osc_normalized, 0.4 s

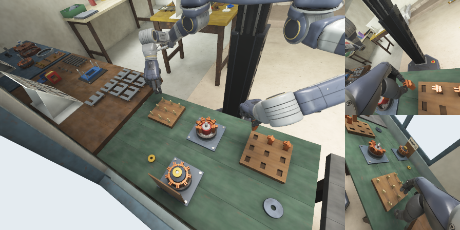R 345 -296 928, 0 0 -100, 87 50 0, 52, tips 15 14 124, 24 81 126, 6 81 125, -10 40 66, -21 39 59. L 369 167 925, -1 1 -100, 86 52 0, 0, tips 15 -37 125, 17 -57 126, 7 -45 63, -11 -43 56, -22 -41 51. Base. Camera 780 165 1441, -46 -45 -77, -53 83 -17

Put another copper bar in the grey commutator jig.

[0.000, 0.000, 0.000, 0.000, 0.000, 0.000, -0.07, 0.000, 0.000, 0.000, 0.000, 0.000, 0.000, 0.000, 0.000, 0.000, 0.000, 0.000, 0.000, 0.000, 0.000, 0.000, 0.058, -0.099, 0.005, 0.013, 0.015, 0.458, 1.00, 0.000, 0.000, 0.000, 0.000, 0.000, 0.000, 0.000, 0.000, 0.000, 0.000, 0.000, 0.000, 0.000, 0.000, 0.000, 0.000, 0.000, 0.000]
